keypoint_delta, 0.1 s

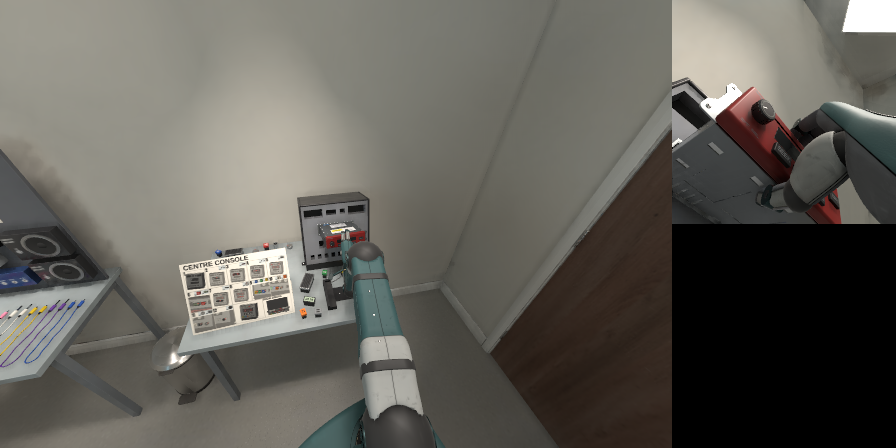R 36 644 810, -8 11 99, 1 -99 11, 45, tips 14 11 124, 20 70 125, 4 71 124. Base. Head -28 35. Camera 916, 0 57 82, 100 0 0

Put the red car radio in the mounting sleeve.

R500498501500483502500513498t506539491i500484495m500493498 B500500500
